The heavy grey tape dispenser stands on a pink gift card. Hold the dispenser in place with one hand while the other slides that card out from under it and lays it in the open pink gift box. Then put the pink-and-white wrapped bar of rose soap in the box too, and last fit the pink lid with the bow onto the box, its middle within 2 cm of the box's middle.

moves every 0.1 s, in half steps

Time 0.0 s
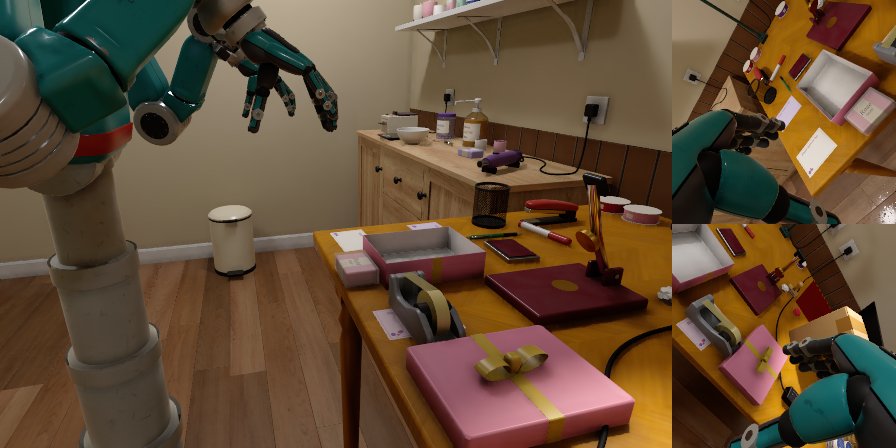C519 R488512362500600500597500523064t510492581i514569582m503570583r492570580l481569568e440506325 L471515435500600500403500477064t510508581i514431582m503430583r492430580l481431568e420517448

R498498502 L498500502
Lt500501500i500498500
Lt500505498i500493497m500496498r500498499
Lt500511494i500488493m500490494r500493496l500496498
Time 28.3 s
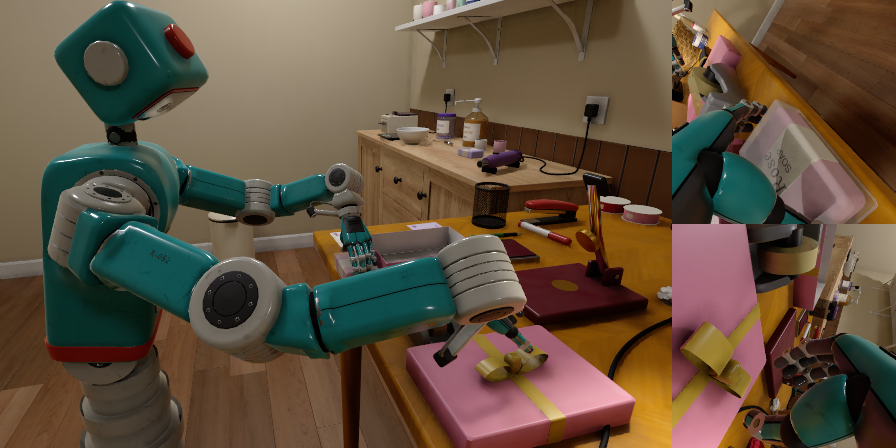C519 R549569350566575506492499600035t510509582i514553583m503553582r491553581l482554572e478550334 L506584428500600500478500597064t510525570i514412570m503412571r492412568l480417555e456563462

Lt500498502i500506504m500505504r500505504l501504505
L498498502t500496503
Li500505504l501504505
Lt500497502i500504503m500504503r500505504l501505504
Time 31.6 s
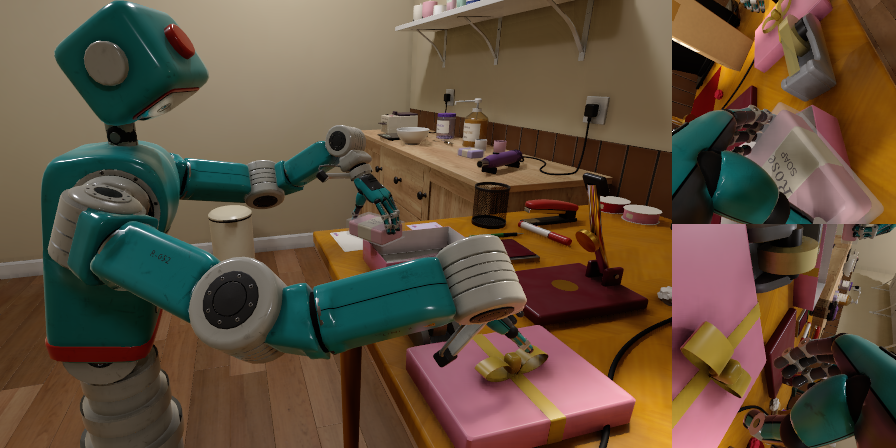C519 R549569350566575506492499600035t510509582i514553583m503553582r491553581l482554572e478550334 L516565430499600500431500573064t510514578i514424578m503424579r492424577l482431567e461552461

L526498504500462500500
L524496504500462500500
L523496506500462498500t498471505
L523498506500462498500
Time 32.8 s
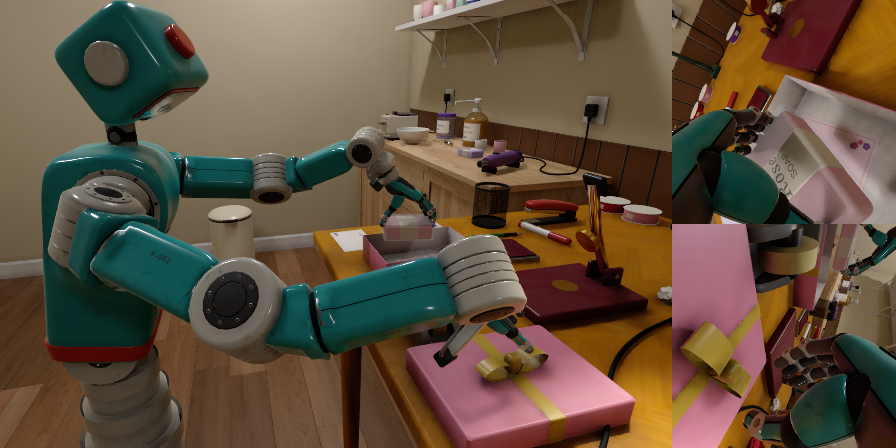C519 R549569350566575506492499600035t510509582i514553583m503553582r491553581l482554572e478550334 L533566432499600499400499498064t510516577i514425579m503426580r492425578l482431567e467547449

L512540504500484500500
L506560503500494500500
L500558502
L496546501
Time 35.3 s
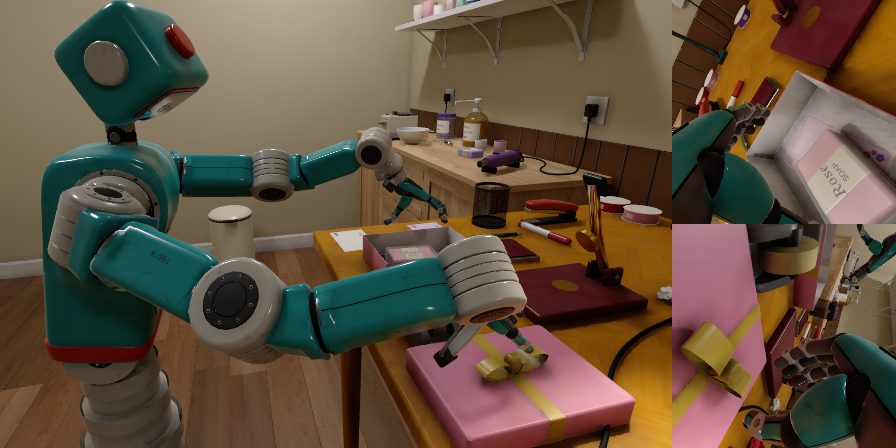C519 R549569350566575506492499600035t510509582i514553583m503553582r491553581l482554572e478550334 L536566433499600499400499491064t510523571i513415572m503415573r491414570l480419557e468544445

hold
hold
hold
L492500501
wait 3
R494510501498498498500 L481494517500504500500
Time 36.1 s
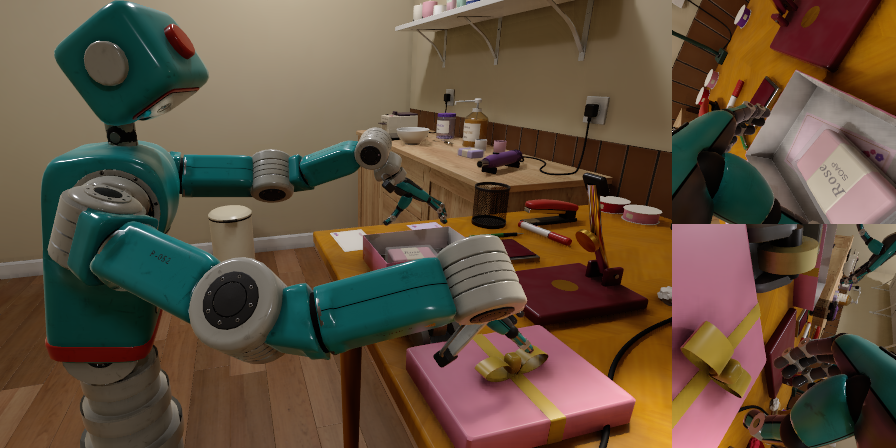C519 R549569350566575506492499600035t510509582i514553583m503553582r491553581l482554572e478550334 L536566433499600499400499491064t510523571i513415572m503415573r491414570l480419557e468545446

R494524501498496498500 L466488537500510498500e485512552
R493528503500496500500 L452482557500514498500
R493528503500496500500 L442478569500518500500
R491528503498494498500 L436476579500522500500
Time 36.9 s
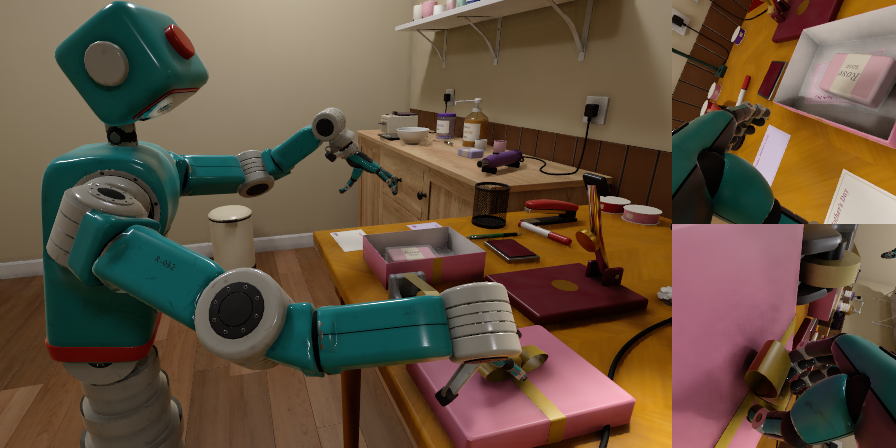C519 R548579350567574508487500599026t510513582i514548583m503549582r491549581l482549572e478554335 L515558460501600500401501517064t510523571i513415572m503415573r491414570l480419557e452549474

Rt500504500i500495500m500496500r500494500l500495500 L444476572500520500500
Ri500495500m500496500r500494500l500495500 L454482555500516500500
R496496501t500504500i500495500m500496500r500494500l500495500 L467488539502510500500
R496486501t500504500i500495500m500496500r500499499l500495500 L483494519
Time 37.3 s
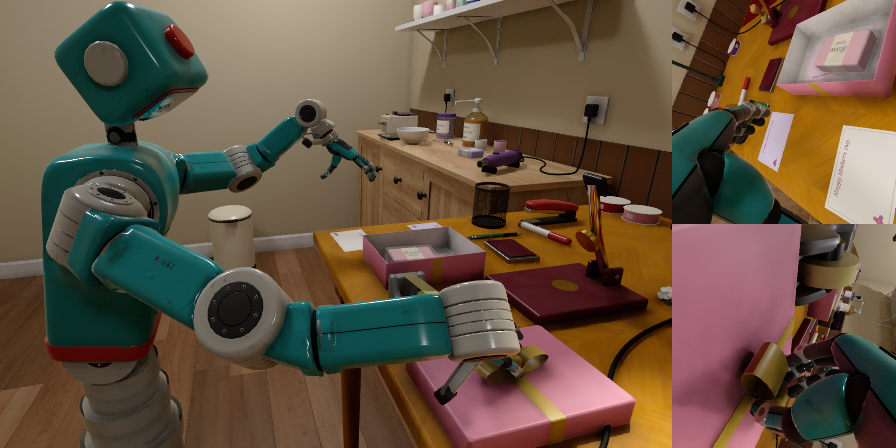C519 R548578350567574508487500599017t510517582i514543583m503545582r491543581l482543572e478554335 L505554473501600500404501529064t510523571i513415572m503415573r491414570l480419557e444548480

R494476499t500504500i500494500m500496500l500495500 L493498505500502500500
R494460499t500501500i500498500m500496500l500495500
R491446503t500499500i500499499m500495500l500495500
R491432505i500500499m500495500l500495500
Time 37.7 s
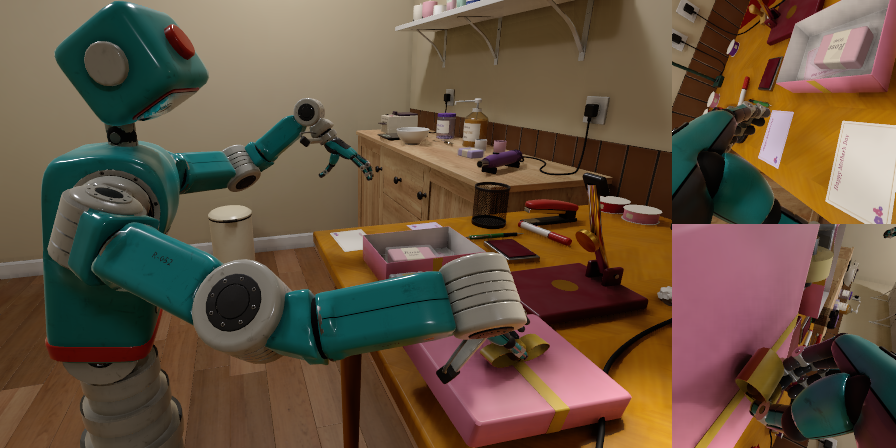C519 R548571350567574508488500599015t510516582i514541583m503541583r491543580l482537572e478551334 L505554474501600500404501529064t510523571i513415572m503415573r491414570l480419557e444548480

R491422505t500507499i500495499m499500500l500498500
R491430505t501512497i500494499
R491450505t500509498m500501499
R493472503t500505499i500496499m500499499
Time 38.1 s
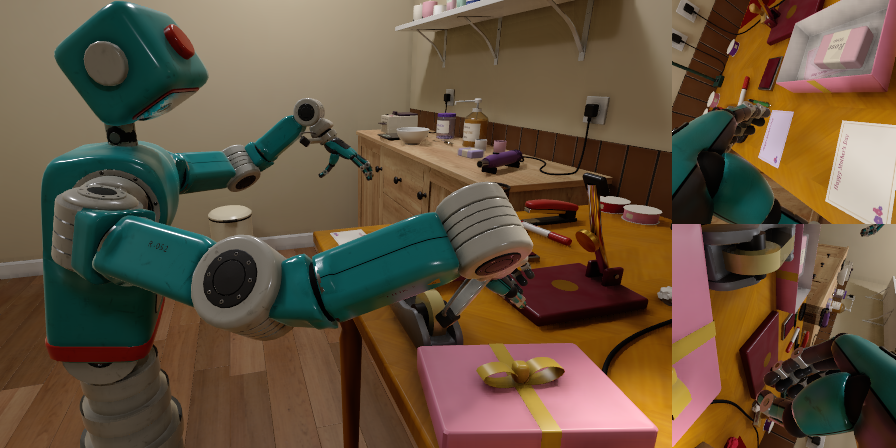C519 R547557351567574508488500599004t511524581i514535582m502540583r491543580l482535572e479545335 L505554474501600500404501529064t510523571i513415572m503415573r491414570l480419557e444548480

Rt499500502i500497501m500495500r500496500l500499500
Rt500500502
Rt500501501i500498500r500496500
Rt500505500m500495500r500496500
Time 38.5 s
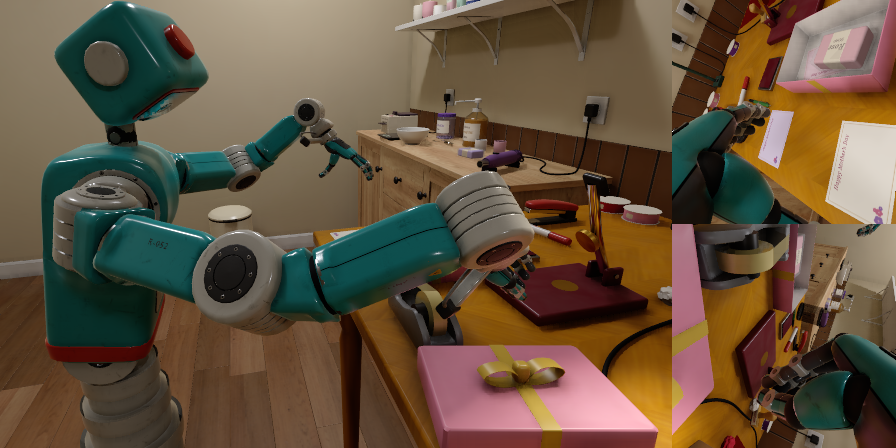C519 R547556351567574508488500599000t510525582i514533583m502536583r491539580l482534572e479544335 L505554474501600500404501529064t510523571i513415572m503415573r491414570l480419557e444548480

Rt500505499i500498499m500499499r500493500
Rt501508497i500497499m500498499
Rt501508497m500499499
Rt501502499i500504501m500501501r501498500
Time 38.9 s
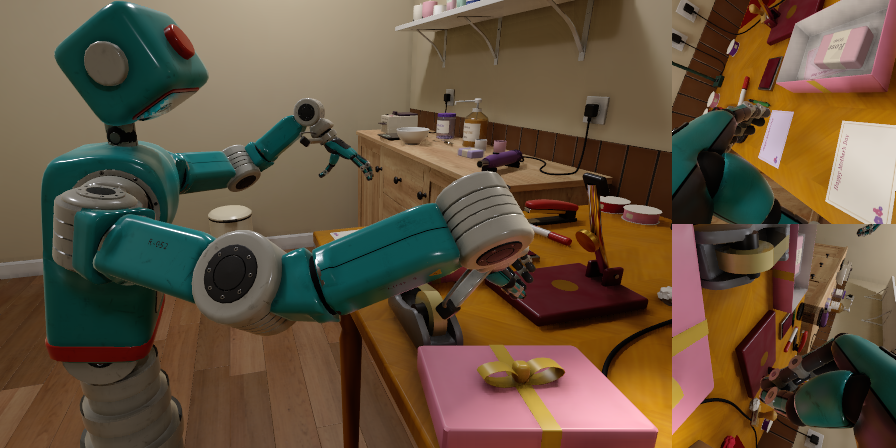C519 R547556351567574508488500599000t509527582i514531582m502533582r491533580l482534572e479544335 L505554474501600500404501529064t510523571i513415572m503415573r491414570l480419557e444548480

Rt501489502i501517503m500512503r502493494l502497498
Rt500474502i503530502m501523503r503489480l506491489
Rt500468500i501532500m501529501r502493469l506489476
Rt500474498m502526498r500501471l503494472
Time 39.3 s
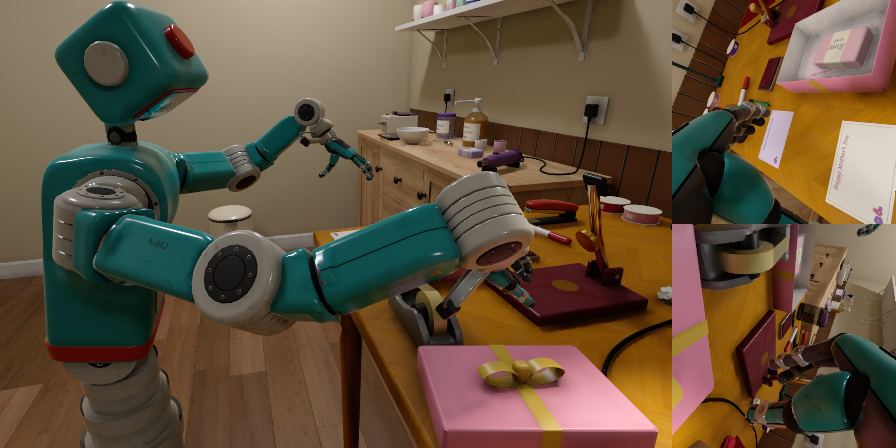C519 R547556351567574508488500599038t509507584i516556585m503553585r494521561l487525562e479544335 L505554474501600500404501529064t510523571i513415572m503415573r491414570l480419557e444548480

Ri499513497l499501479
Rm501508498r499503494l499502490
Rr500501498
Rt500504501i500499500m500496500l500501498
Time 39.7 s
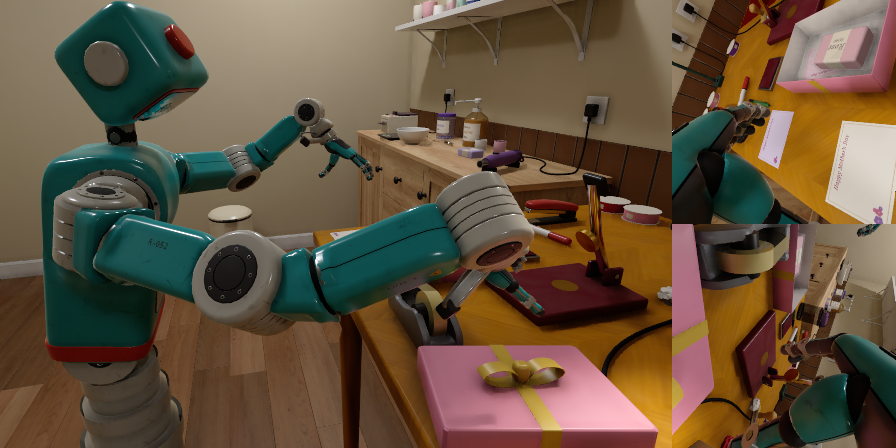C519 R547556351567574508488500599064t510493581i515568583m504569583r493526544l486525541e479544335 L505554474501600500404501529064t510523571i513415572m503415573r491414570l480419557e444548480

R494506497498500498500t500513501i500490500m500488500
R495516493496502497500m500488500l500501499
R496522489496502497500t500510500i500491499m500490500
R496524489495502495500t500501499i500499499
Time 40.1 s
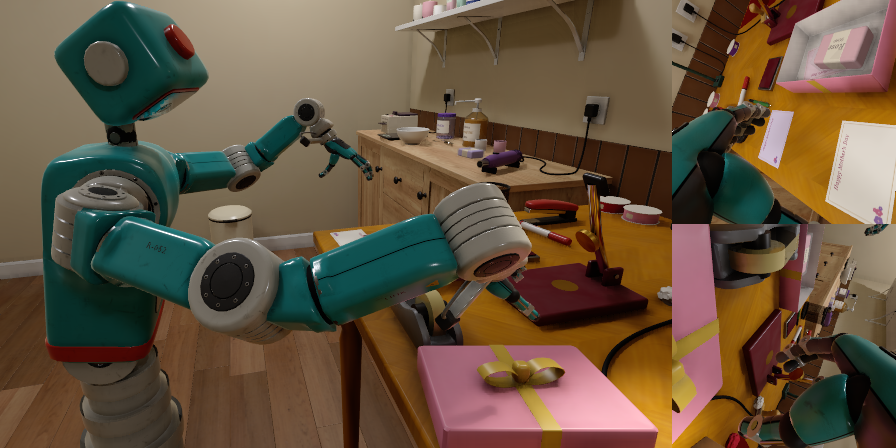C519 R547559349568573506488502599042t510505583i515558583m504557583r494527543l486526539e478546334 L505554474501600500404501529064t510523571i513415572m503415573r491414570l480419557e444548480

R496524489495502495500t500502500i500497500m500497500
R496524487495502495500t500505499i500496500m500497499l500500499
R496524487495504495500t500502500i500497500m500499500l500499500
R496524489495504495500t500505500i500498500m500497500l500500499
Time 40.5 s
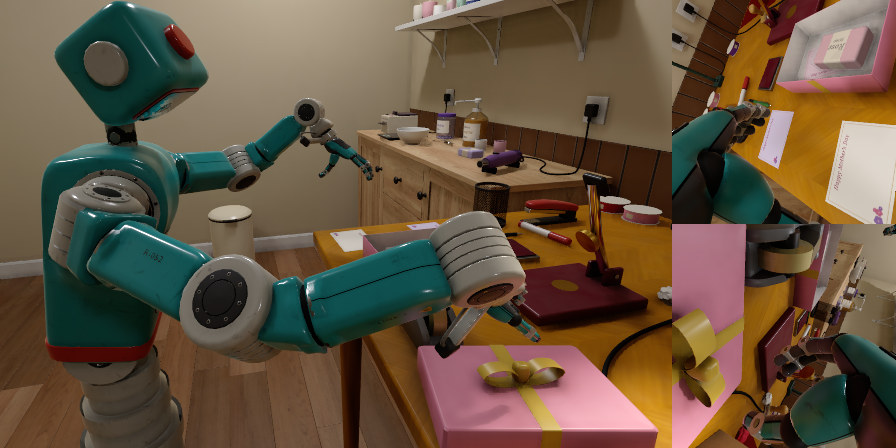C519 R548564346571571502490507599035t510509582i515554583m504554582r494527543l486526539e476549332 L505554474501600500404501529064t510523571i513415572m503415573r491414570l480419557e444548480

R496522489497502495500t500498500i500501500m500501500l500500501
R497518491497502495500m500501500
R497510495
hold
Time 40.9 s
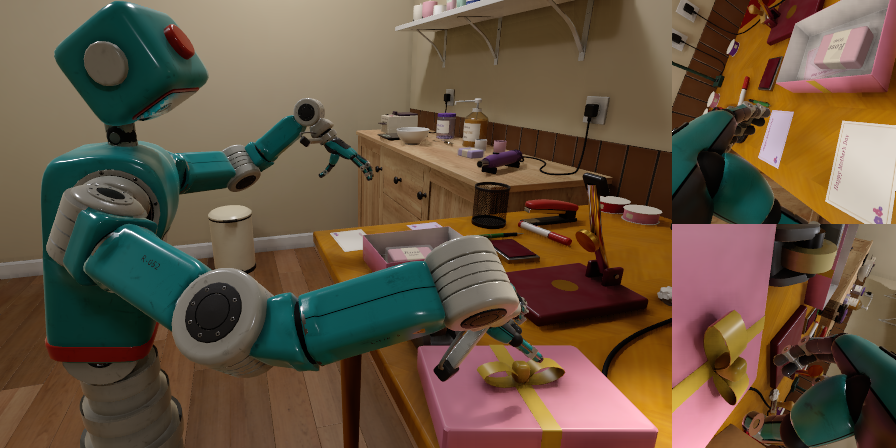C519 R548568344573569499492509599037t510507582i515555583m504554583r494527543l486526540e475552330 L505554473501600500404501529064t510523571i513415572m503415573r491414570l480419557e444548480

hold
Rl500500499
hold
R496500501
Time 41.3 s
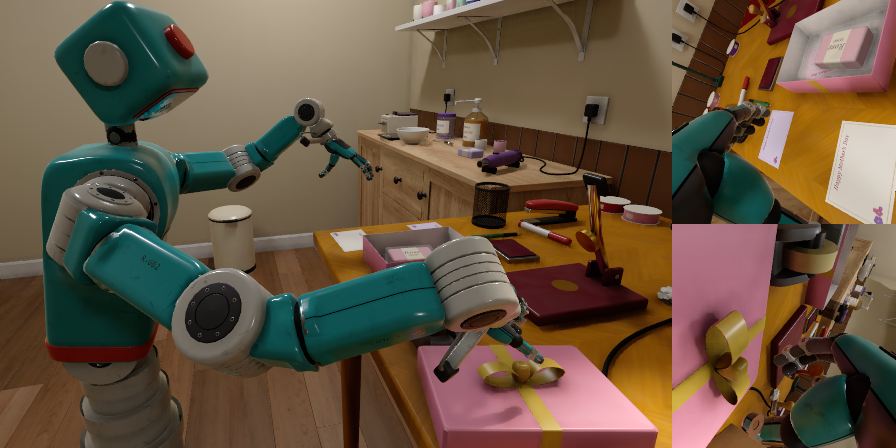C519 R548568344573569499492509599038t510507582i515555583m504554583r494527543l486526539e475552330 L505554473501600500404501529064t510523571i513415572m503415573r491414570l480419557e444548480

hold
hold
hold
R496510499t500501500
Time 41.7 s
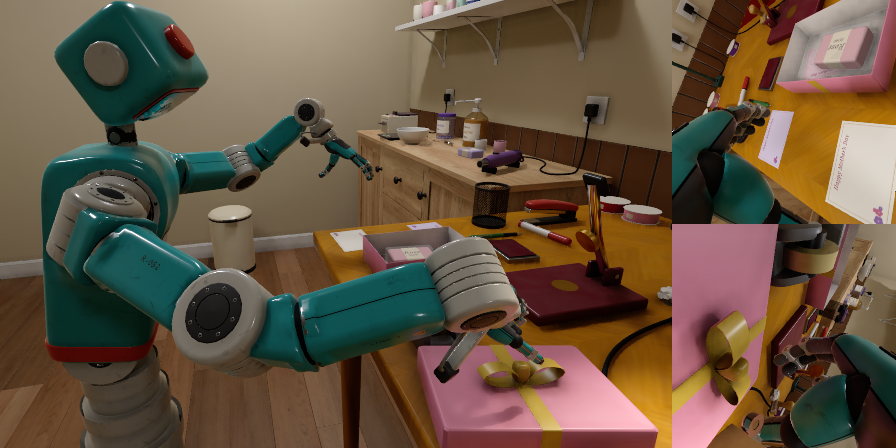C519 R548568344573569499492509599038t510507582i515555583m504554583r494527543l486526539e475552331 L505554473501600500404501529064t510523571i513415572m503415573r491414570l480419557e444548480

R496520499t501507500i500497500m500497500
R496526501t500501500i501500500m500499500
R496526501t500506500i500497500m500497500
R496526501t500498500i500499500m501500500
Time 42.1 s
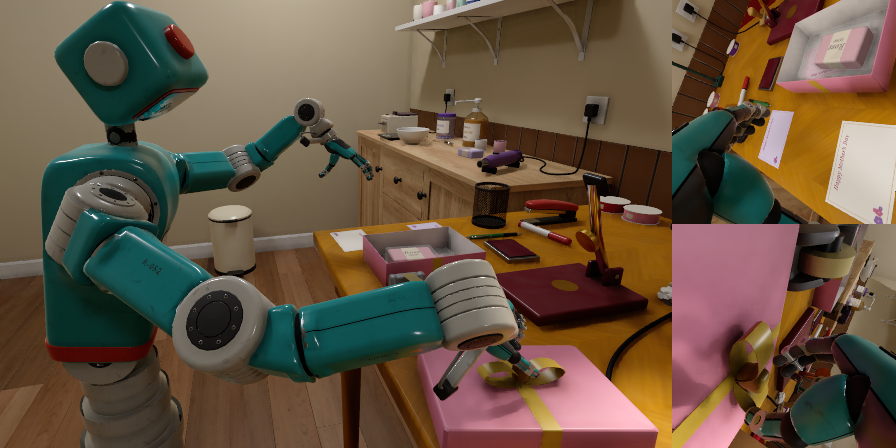C519 R548574344573569499492509599033t510510582i516554583m504553583r494527543l486526539e475554331 L505554473501600500404501529064t510523571i513415572m503415573r491414570l480419557e444548480

R496522501500498500500i500499500m501500500
R496512501m500501500
hold
hold
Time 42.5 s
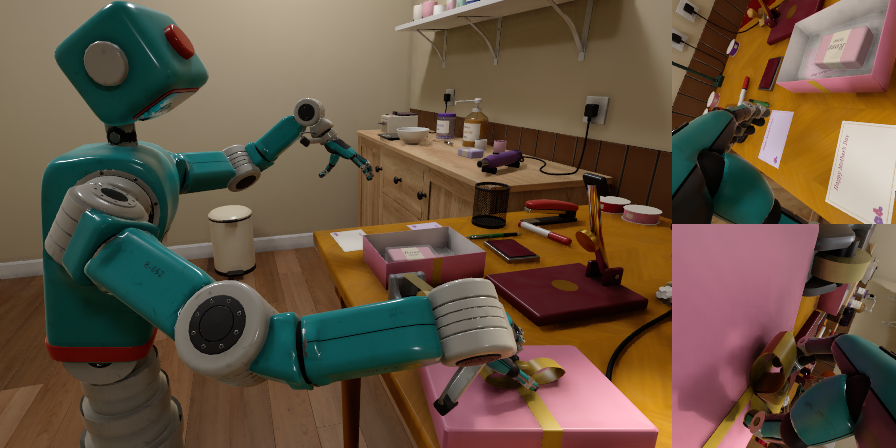C519 R548577344573569500491509599034t510509582i516552583m504553583r494527543l486526539e475555331 L505554473501600500404501529064t510523571i513415572m503415573r491414570l480419557e444548480

Rt500505500i500495500m500495500
Rm500495500
Rt500505500i500495500m500495500
Rt500505500i500495500m500495500
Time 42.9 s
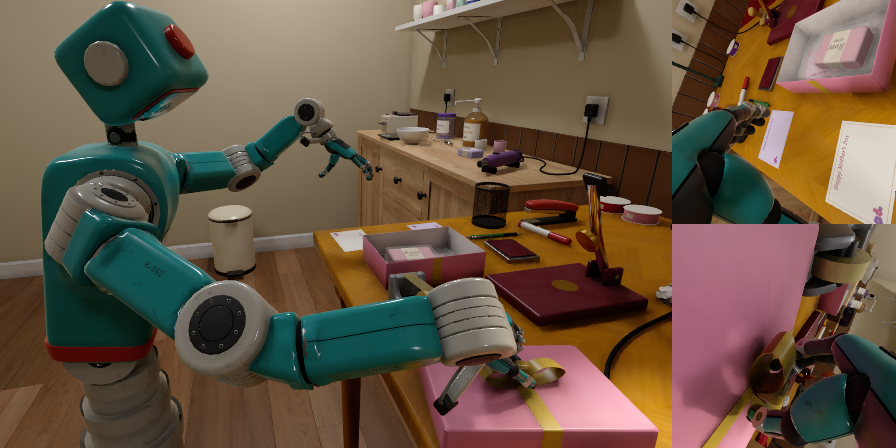C519 R548577344573569500491509599025t510513582i516548583m504548583r494527543l486526539e475555331 L505554474501600500404501529064t510523571i513415572m503415573r491414570l480419557e444548480

Rt500504500i500495500m500495500
Rt500504500i500495500m500495500
Rt500505500i500495500m500495500
Ri500495500m500495500
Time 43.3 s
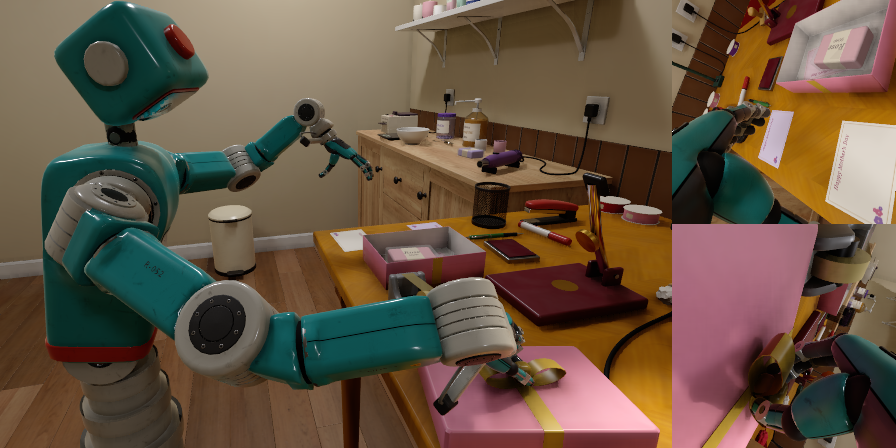C519 R548577344573569500491509599015t510518582i516543583m504543583r494527543l486526539e475555331 L505554474501600500404501529064t510523571i513415572m503415573r491414570l480419557e444548480

Ri500499500m500495500
Ri500498499m500499499
Rt500509497i499496498m500497498
Rt501512496i499494498r500500498l500500498
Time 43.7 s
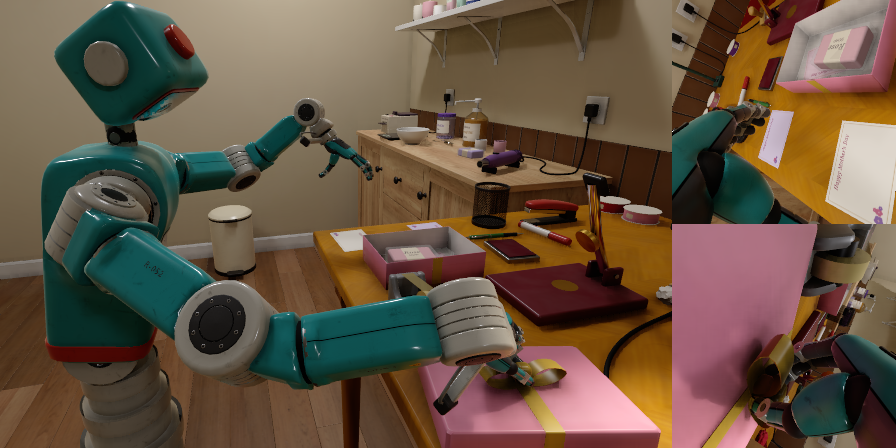C519 R548577344573569500491509599014t510518583i516542583m504541583r494527543l486526539e475555331 L505554474501600500404501529064t510523571i513415572m503415573r491414570l480419557e444548480

Rt501511497m499496499l501500498
Rm499495498
Rr500500498l501500498
hold
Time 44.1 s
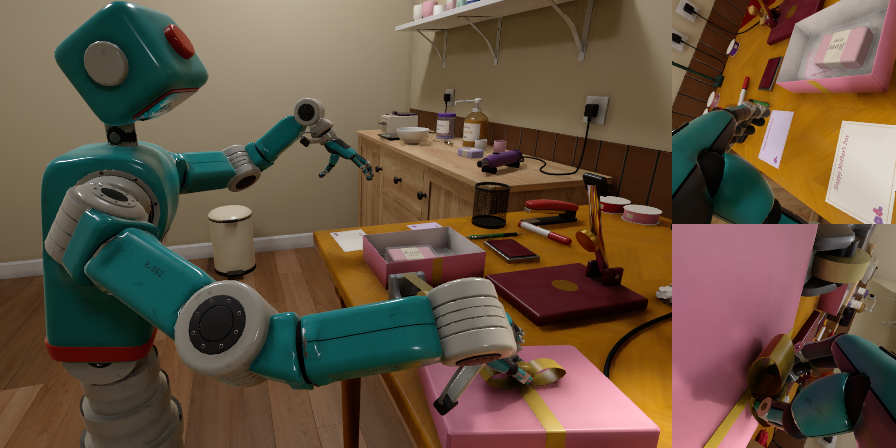C519 R548577344573569500491509599013t510519582i516542583m504541583r494526541l486526537e475555331 L505554473501600500404501529064t510523571i513415572m503415573r491414570l480419557e444548480

hold
Rr500500498
hold
R496492501
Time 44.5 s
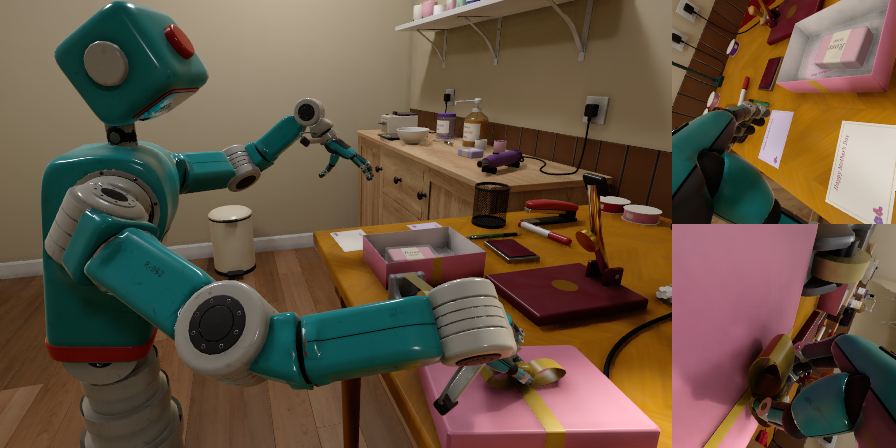C519 R548577344573569500491509599013t510519582i516542583m504541583r494526539l486526536e475555331 L505554474501600500404501529064t510523571i513415572m503415573r491414570l480419557e444548480

R496484499
R494478499
R494476499
R494472501
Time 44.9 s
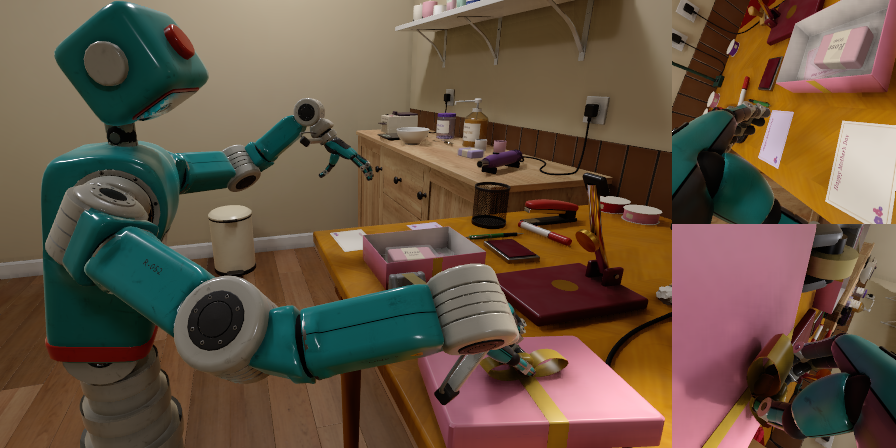C519 R548573344573569500491509599013t510519582i516541583m504541583r494526539l486526536e475554331 L505554473501600500404501529064t510523571i513415572m503415573r491414570l480419557e444548480

R494472501
R494480499
R496492499
hold
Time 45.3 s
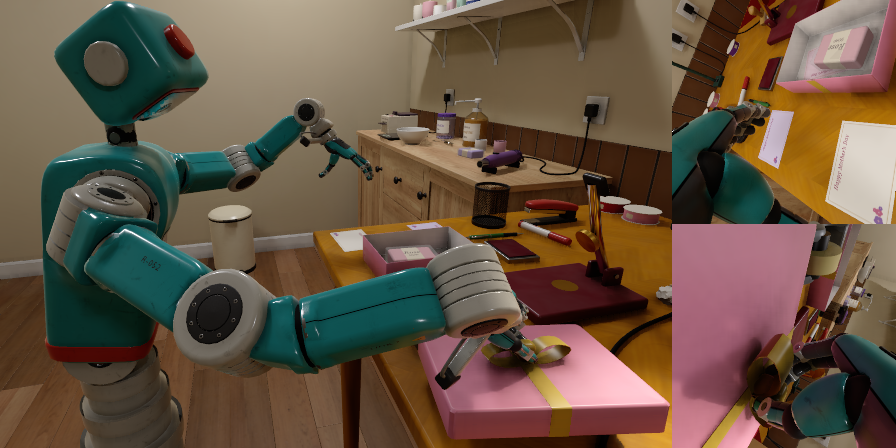C519 R548569344573569500491509599013t510519582i516541583m504541583r494526539l486526536e475552331 L505554473501600500404501529064t510523571i513415572m503415573r491414570l480419557e444548480

hold
R494480501
R494460499
R494442499
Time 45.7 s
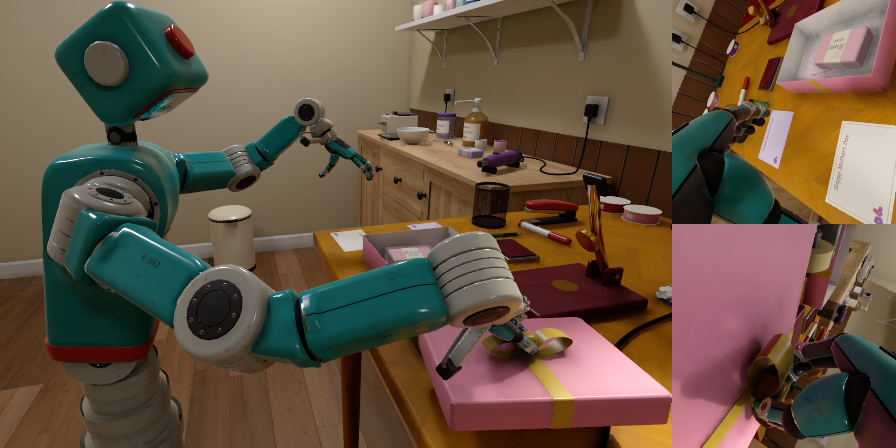C519 R548566343573569500491510599013t510519582i516541583m504541583r494526539l486526536e476550331 L505554473501600500404501529064t510523571i513415572m503415573r491414570l480419557e444548480

R493434507
R490444533500496500500
R490462561500494500500
R489480579500494500500
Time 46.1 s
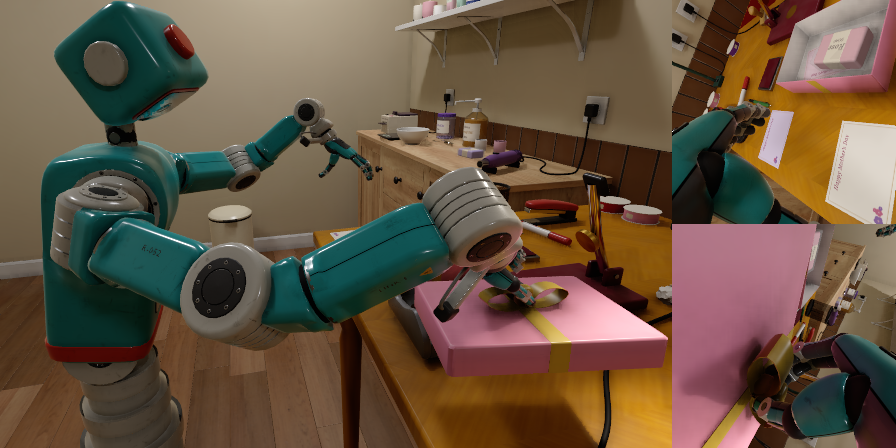C519 R547554350572569501489510599013t510519582i516541583m504541583r494526539l486526536e478546332 L505554473501600500404501529064t510523571i513415572m503415573r491414570l480419557e444548480

R488494587502494500500
R487500589502492500500
R488500587500492500500e514504527
R488500587500494500500
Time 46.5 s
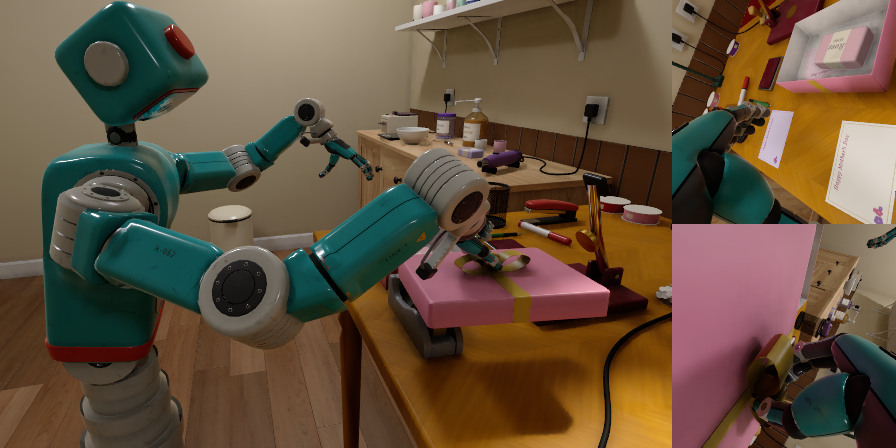C519 R545554368572569505484509598013t510519582i516541583m504541583r494526539l486526536e480549337 L505554474501600500404501529064t510523571i513415572m503415573r491414570l480419557e444548480

R488500587502494500500
R488500587502492500500
R488500587500492500500
R488500587500494500500
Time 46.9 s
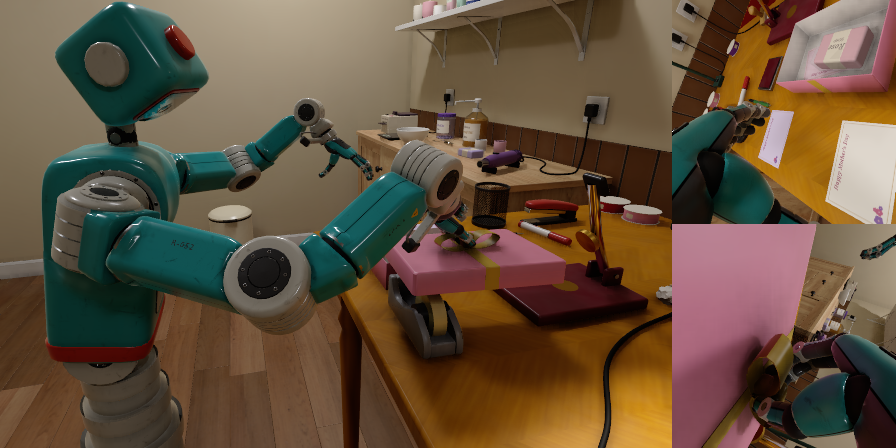C519 R544554387571569509479509597013t510519582i516541583m504541583r494526539l486526536e483549345 L505554474501600500404501529064t510523571i513415572m503415573r491414570l480419557e444548480

R488500585500494502500
R488500585502494502500
R488500585502494500500
R488500585500492500500
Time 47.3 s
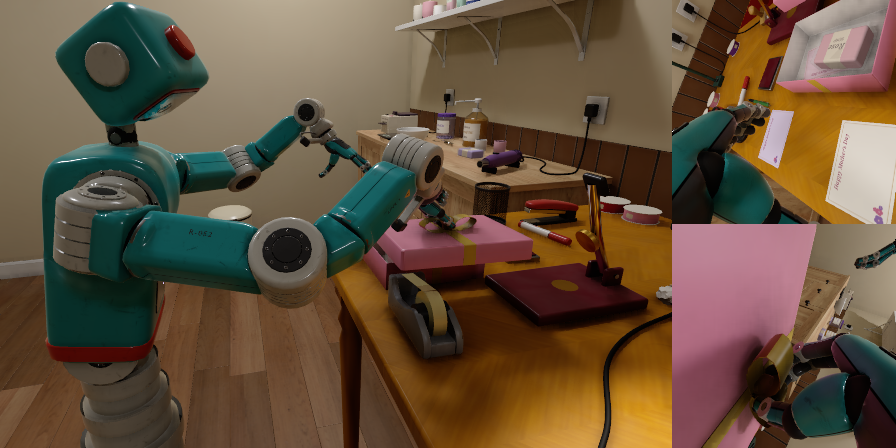C519 R542555406570570512475508597013t510519582i516541583m504541583r494526539l486526536e485548356 L505554474501600500404501529064t510523571i513415572m503415573r491414570l480419557e444548480

R488500585500492500500
R487500581502494500500
R488504573502494500500
R491508557
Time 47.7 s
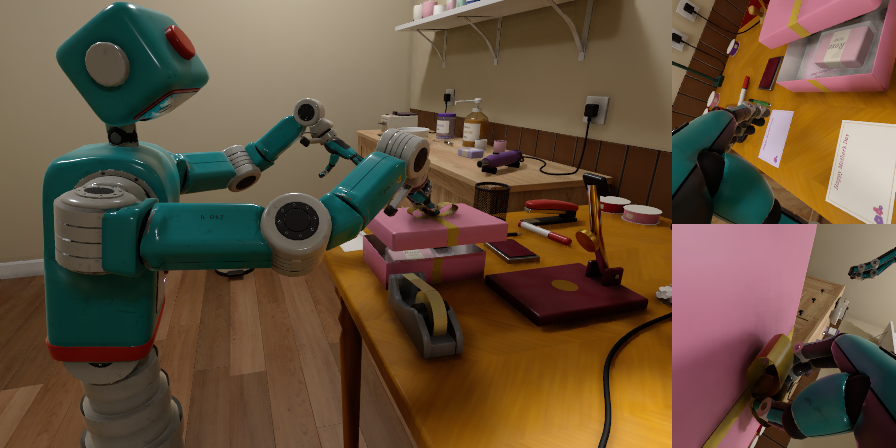C519 R540555424569571516470508595013t510519582i516541583m504541583r494526539l486526536e485545370 L505554474501600500404501529064t510523571i513415572m503415573r491414570l480419557e444548480

R491512545
R490514537
R490518533
R491520529
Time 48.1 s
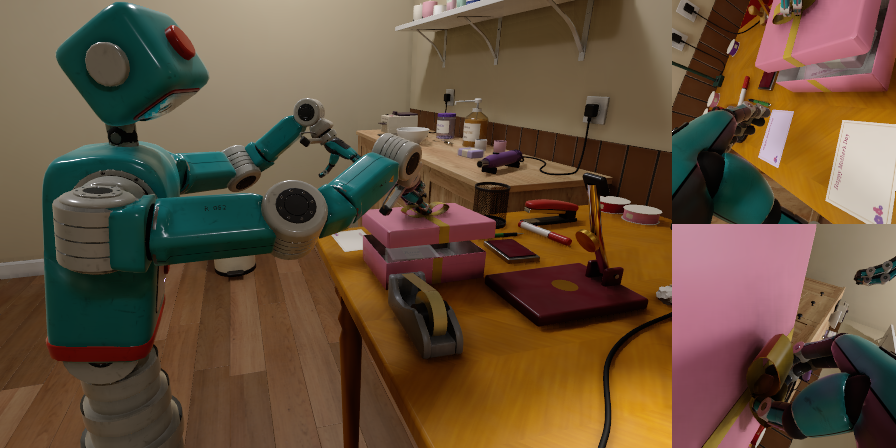C519 R539559434569570516470508595013t510519582i516541583m504541582r494526539l486526536e483544378 L505554474501600500404501529064t510523571i513415572m503415573r491414570l480419557e444548480

R492518523
R492510511
hold
hold
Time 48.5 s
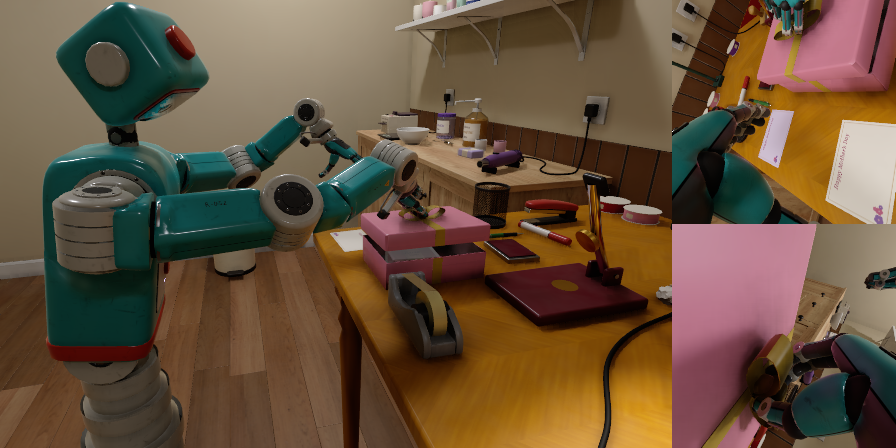C519 R539561437569570516470508595013t510519582i516541583m504541582r494526539l486526536e482543382 L505554474501600500404501529064t510523571i513415572m503415573r491414570l480419557e444548480

hold
Rt500510497m500496499r500501499l500501499
hold
R493502493e501494496
R491508490
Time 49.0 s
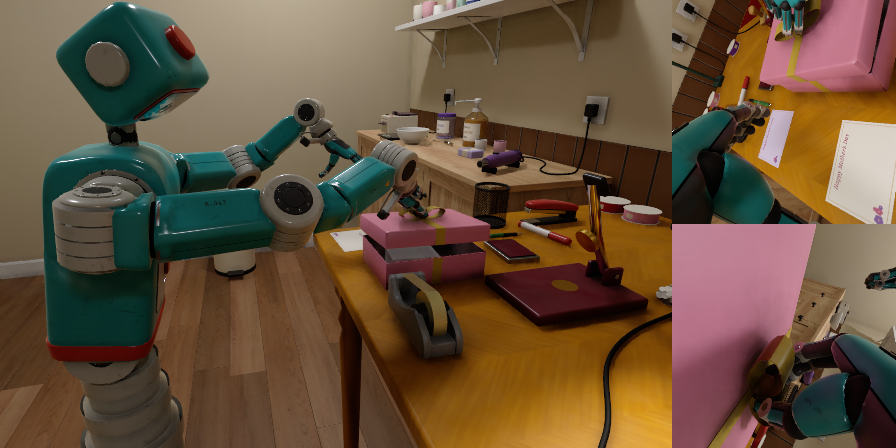C519 R539562437569570516470508595013t509519582i516541583m504541583r494527538l486527535e482543381 L505554474501600500404501529064t510523571i513415572m503415573r491414570l480419557e444548480

R491510490
R493510493500502500500
R493510495
R493510495
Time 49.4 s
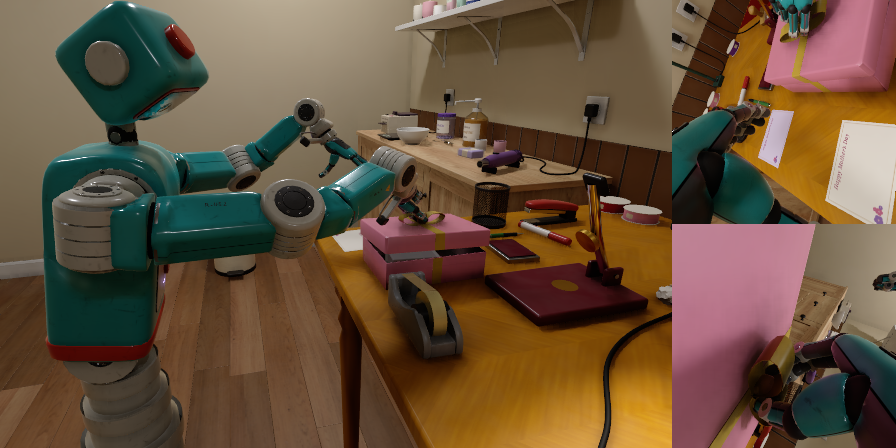C519 R539564437569570516471508595013t509519582i516541583m504541583r494527538l486527535e483544380 L505554474501600500404501529064t510523571i513415572m503415573r491414570l480419557e444548480

R493508493
R495506493
R495504491
R493504491
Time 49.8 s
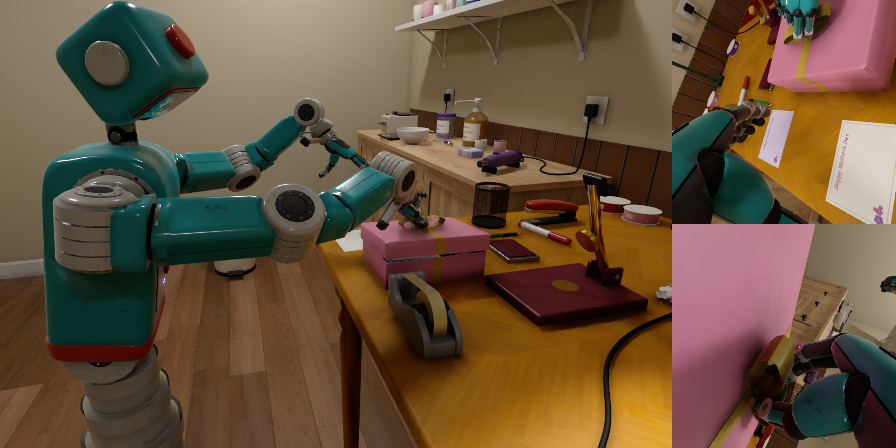C519 R539566436569570516471508595013t509519582i516541583m504541583r494527538l486527535e483546379 L505554474501600500404501529064t510523571i513415572m503415573r491414570l480419557e444548480

R494504489504500501500
R495506491508500501500
R495506491510500502500
R495508493508500501500
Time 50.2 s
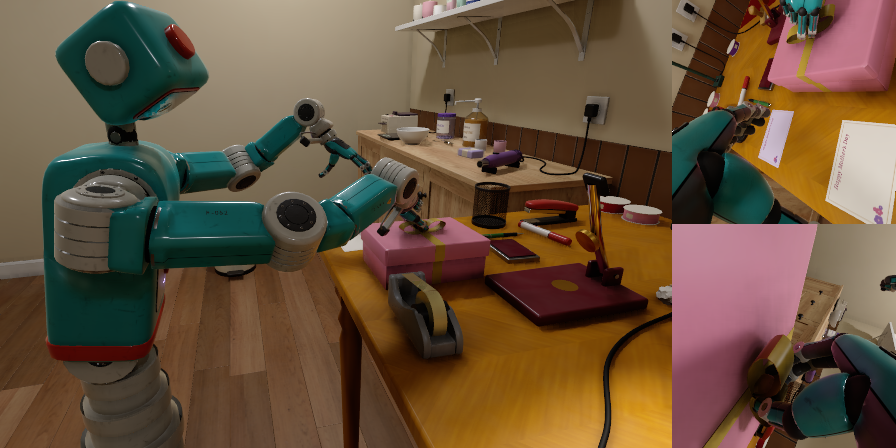C519 R539567435569570519471503596013t509519582i516542583m504541583r494527538l486527535e483548377 L505554474501600500404501529064t510523571i513415572m503415573r491414570l480419557e444548480

R495508495
R495508495
R492508497
R494508497t502510497m500495497r499501500
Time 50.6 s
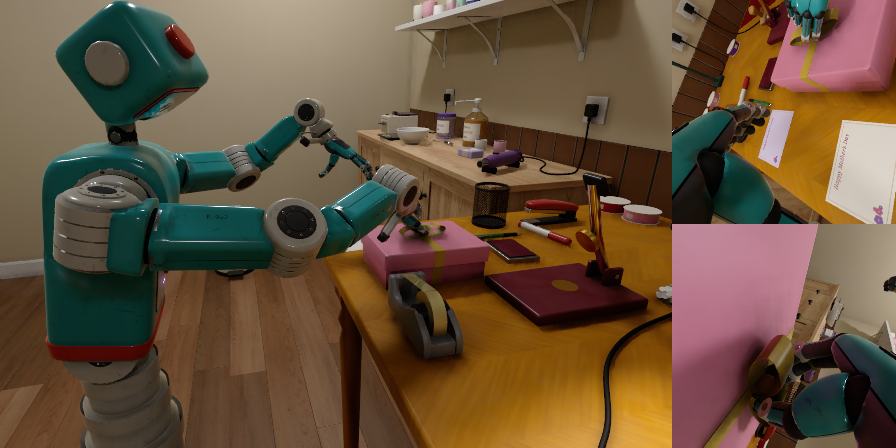C519 R539569435568570520471502596013t509519582i516542583m504541583r494527538l486527535e483550376 L505554474501600500404501529064t510523571i513415572m503415573r491414570l480419557e444548480

R495508495
R495508495
R492510497
R492510497
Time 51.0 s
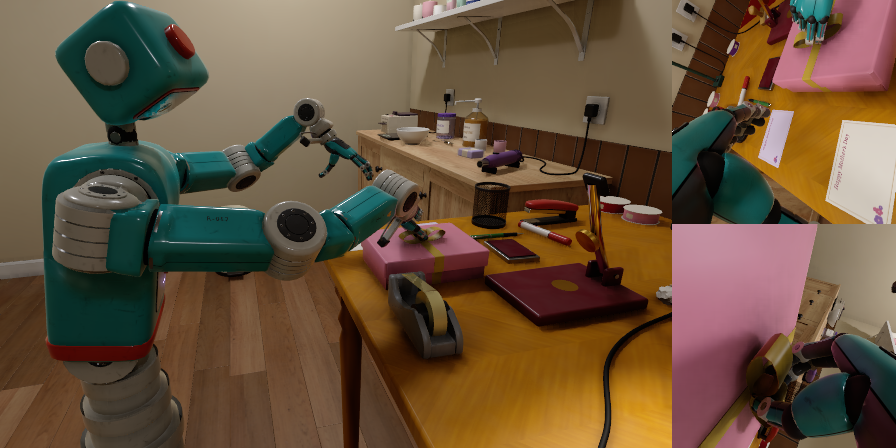C519 R539572435568570520471502596012t510519582i516541583m504541582r493528538l486527535e483551376 L505554474501600500404501529064t510523571i513415572m503415573r491414570l480419557e444548480

hold
hold
R494498497
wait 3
Rm500496499
hold
R495500495t501507498i499497499m500498499
Rt500501500i500499500m500499500
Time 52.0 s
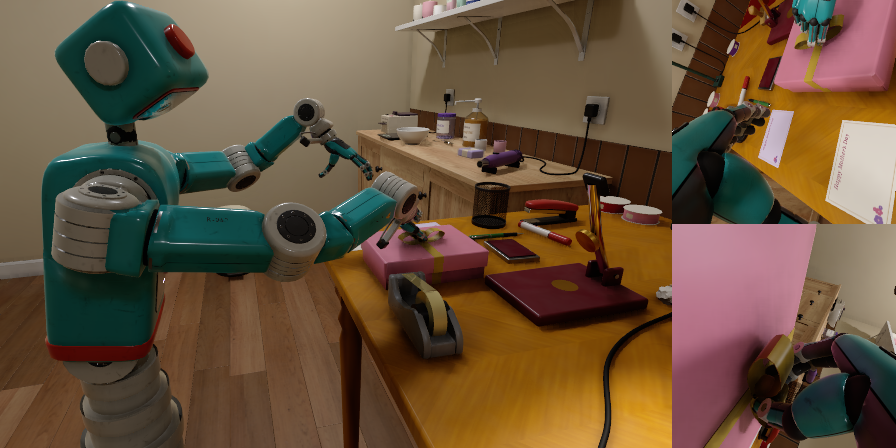C519 R539572435568570520471502596014t509518582i516542583m504541582r493528538l486527535e483551377 L505554474501600500404501529064t510523571i513415572m503415573r491414570l480419557e444548480

Rt500498500i500502500m500502500
Rt500496500i500504500m500504500
Rt500492500i500509500m500509500r500500501l500500501
Rt501487500i500516500m500514500l500499502
Rt500490500i500517499r500498503l500499503
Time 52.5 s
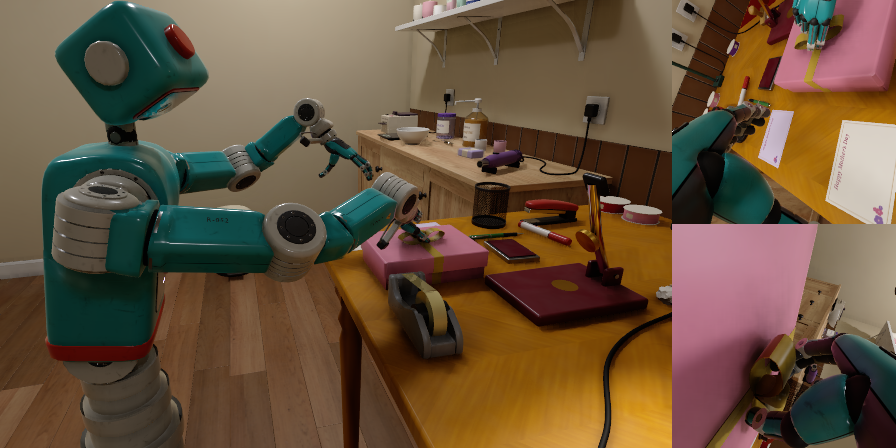C519 R539572435568570520471502596033t510509582i515552583m505552583r493528539l486526536e483551376 L505554474501600500404501529064t510523571i513415572m503415573r491414570l480419557e444548480

Rt500494500i500515499
Rt500499500i500510499r500500502l500500502
Ri500499500r500500501
R495488495i500494501r500500501
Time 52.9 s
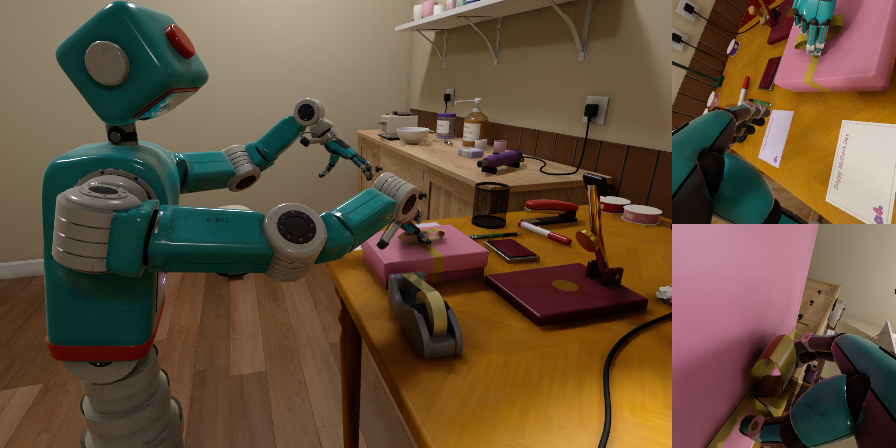C519 R539572435568570520471502596044t510505582i515562582m505556582r493527542l486526538e483551376 L505554474501600500404501529064t510523571i513415572m503415573r491414570l480419557e444548480

R495468495r500499502l500500501
R489446490t500493500i500503501m500507500r500500501
R478426476r500500501
R465420456
